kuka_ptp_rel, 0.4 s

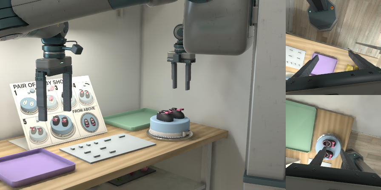R joints 7 104 -53 110 87 -45 -56, 308 -658 235, -2 -4 -100, -94 33 1, 60. L joints 73 36 -91 117 -107 87 -99, 504 137 266, 0 0 -100, 0 100 0, 128. Torso joints 945. Base. Camera -131 1167 549, 32 -93 -19, -94 -33 2

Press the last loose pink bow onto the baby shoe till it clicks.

END
